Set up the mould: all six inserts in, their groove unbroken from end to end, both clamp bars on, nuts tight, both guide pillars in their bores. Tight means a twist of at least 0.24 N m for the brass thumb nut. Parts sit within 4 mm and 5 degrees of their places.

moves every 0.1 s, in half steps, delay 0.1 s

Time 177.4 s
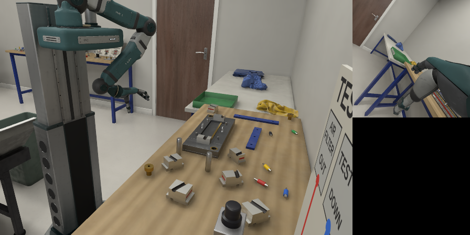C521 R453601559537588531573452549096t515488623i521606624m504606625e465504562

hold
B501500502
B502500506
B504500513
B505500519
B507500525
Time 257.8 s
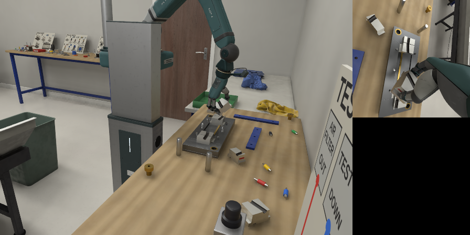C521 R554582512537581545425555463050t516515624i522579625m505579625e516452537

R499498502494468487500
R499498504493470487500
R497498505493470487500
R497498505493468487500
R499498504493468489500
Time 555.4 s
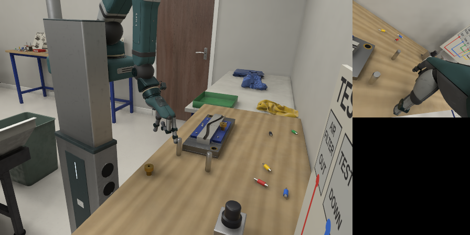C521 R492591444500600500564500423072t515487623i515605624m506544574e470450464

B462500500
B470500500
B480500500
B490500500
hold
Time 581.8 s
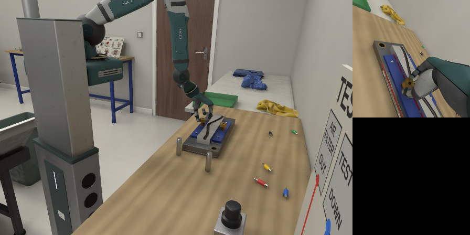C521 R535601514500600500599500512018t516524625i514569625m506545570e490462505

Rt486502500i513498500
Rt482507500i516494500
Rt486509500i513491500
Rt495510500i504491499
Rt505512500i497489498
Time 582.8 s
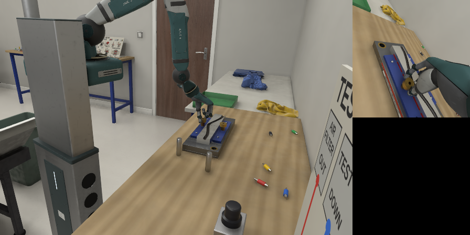C521 R535601514500600500599500512006t500532625i530561625m506545570e490462505

Rt513508497i492493496
Rt513509497i492492497
Rt513510497i493491497
Rt511512497i494490497
Rt510513497
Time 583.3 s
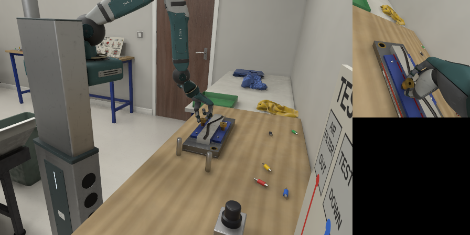C521 R535601514500600500599500512014t510527625i520566625m506545570e490462505

Rt504500499i497501500
Rt503497499i499504500
Rt501496499i499504500
Rt497497500i503503500
Rt489500500i510500500
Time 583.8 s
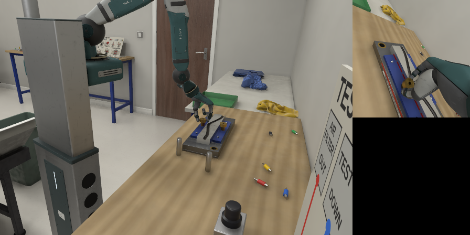C521 R535601514500600500599500512019t516524624i515570625m506545570e490462505

Rt483505500i516495500
Rt483509500i515492500
Rt491509500i508491499
Rt501511500i500490499
Rt508512499i494488497
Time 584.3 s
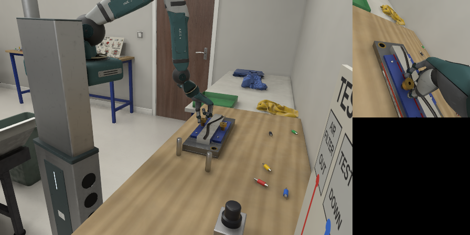C521 R535601514500600500599500512011t496529625i533564625m506545570e490462505

Rt509512499i493489497
Rt510507500i494492498
Rt511506499i494492497
Rt512506499i493493497
Rt513507498i493493496
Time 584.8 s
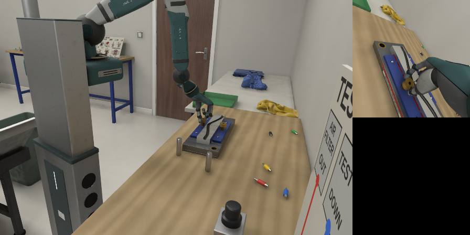C521 R535601514500600500599500512006t500532625i529561625m506545570e490462505

Rt513509497i492492496
Rt513510497i492491497
Rt512511497i493490497
Rt511512497
Ri498489497
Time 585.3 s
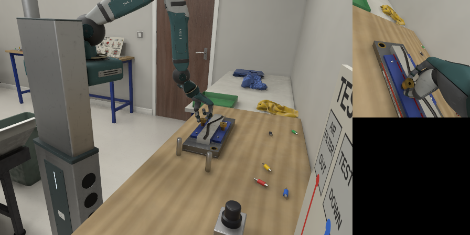C521 R535601514500600500599500512014t511526625i518567625m506545570e490462505

Rt503498500i498502500
Rt502496499i499505500
Rt499496500i500504500
R500500500t492498500i507502500
Rt485503500i514497500
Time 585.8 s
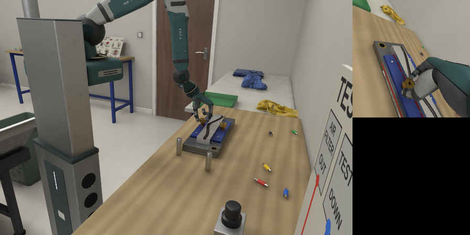C521 R535601514500600500599500512020t516523624i515571625m506545570e490462505

Rt482508500i517493500
Rt488509499i512491499
Rt497510499i503490499
Rt506512499i495489498
Rt510512499i493488497
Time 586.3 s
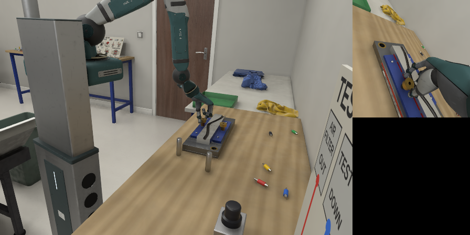C521 R535601514500600500599500512008t497531624i533562625m506545570e490462505

Rt511508500i494492498
R500500500
Rt511507499i493493497
Rt512507498i493493496
Rt513508497i492493496
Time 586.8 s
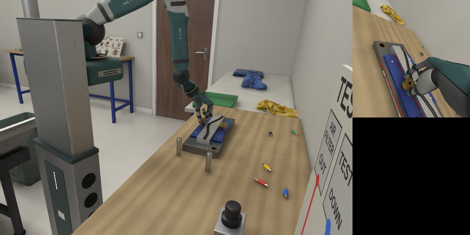C521 R535601514500600500599500512007t501531625i529561625m506545570e490462505

Rt514509497i492492496
Rt513510497i492491497
Rt512511497i494489497
hold
Rt504499500i498501500
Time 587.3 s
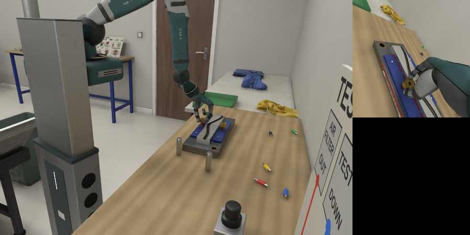C521 R535602514500600500599500512014t513526625i517567625m506545570e490462505

Rt502496500i499504500
Rt501496500i499504500
Rt495497500i504502500
Rt487501500i511499500
Rt482506500i516494500
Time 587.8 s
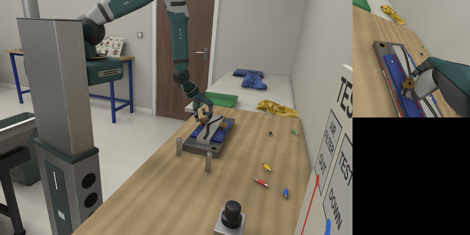C521 R535601514500600500599500512020t515523625i515571625m506545570e490462505

Rt484509500i515492500
Rt493510499i507491499
Rt503511499i498490498
Rt509512499i493488497
Rt511508500
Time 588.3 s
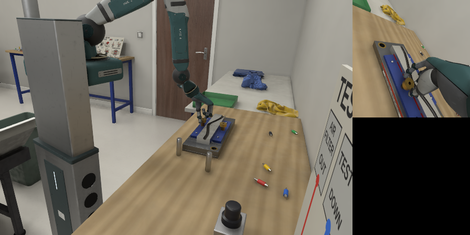C521 R535601514500600500599500512005t497533624i532561625m506545570e490462505

Rt511507500i495492498
Ri494493497
Rt512507499i493493497
Rt513507498i492493497
Rt514508497i492492496
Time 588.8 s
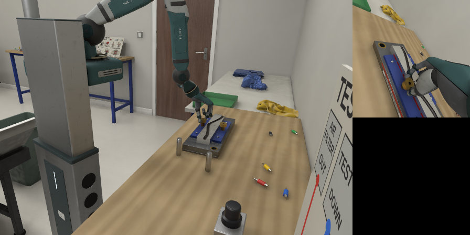C521 R535601514500600500599500512008t501531625i528562625m506545570e490462505

Rt513510497i492491497
Rt512511497i493490497
Rt510512497
Rt505500500i497500500
Rt503497500i499503500
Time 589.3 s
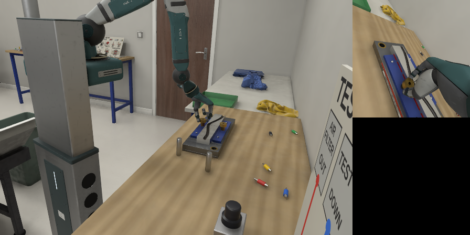C521 R535601514500600500599500512014t514527625i516567625m506545570e490462505

Rt502496500i499504500
Rt498497499i501503499
Rt490499499i508501499
Rt484504500i515496500
Rt483508500i517492500
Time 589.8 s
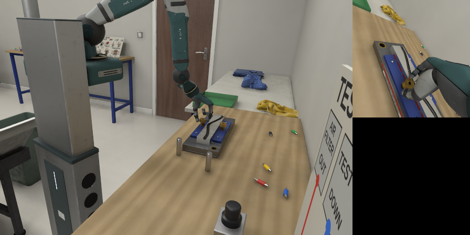C521 R535601514500600500599500512020t513523624i517571625m506545570e490462505

Rt489509500i510491500
Rt499511500i501490499
Rt507512499i494489498
Rt510512499i493489497
Rt511507500i495492498
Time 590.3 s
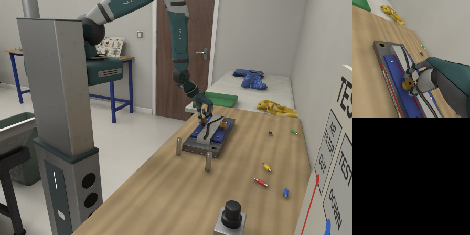C521 R535601514500600500599500512004t498533625i531560625m506545570e490462505

Rt511506499i494492497
Rt512506499i494493497
Rt512507498i492493497
Rt513509498i492493497
Rt513510497i492492496
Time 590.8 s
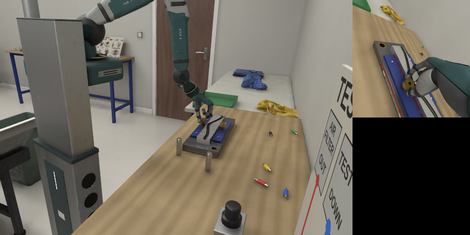C521 R535602515500600500599500512010t503529625i527563625m506545570e490462505

Rt512511497i493491497
Rt511512497i495489497
Rt509513496
Rt504499500i498501500
R500500500t502495500i499504500
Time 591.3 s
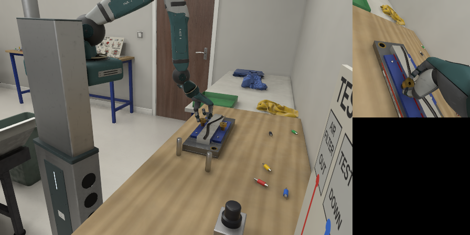C521 R535602514500600500599500512014t514527625i515567625m506545570e490462505

Rt500495500
Rt494498499i506502499
Rt486502499i513498499
Rt482507500i517494500
Rt486509500i513492500
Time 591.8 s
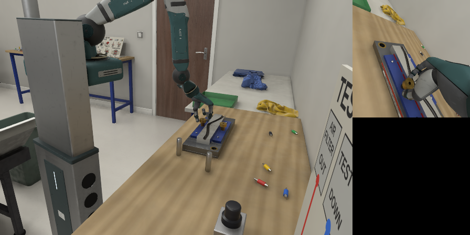C521 R535602514500600500599500512020t510523624i521570625m506545570e490462505

Rt495510500i504491500
Rt505512499i497489498
Rt510512499i493488497
Rt511508500i494491498
Rt511507500i494492498
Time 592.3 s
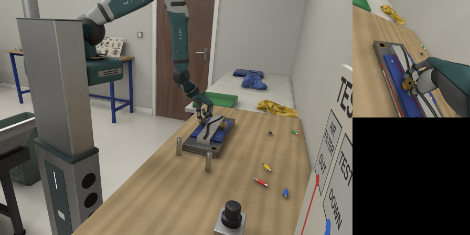C521 R535602514500600500599500512004t498533624i531560625m506545570e490462505

Rt511507499i494493497
Rt512507498i493493496
Rt512508497i492493496
Rt513509497i492492496
Rt513510497i493491497
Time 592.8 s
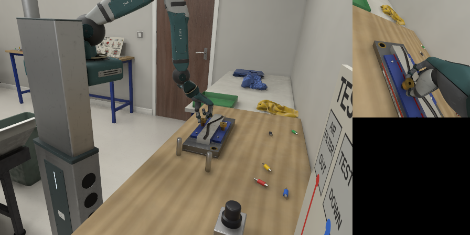C521 R535602514500600500599500512010t504529625i525564625m506545570e490462505

Rt512511497i494490497
hold
Rt505500500i497501500
Rt502497500i498503500
Rt502496500i499504500
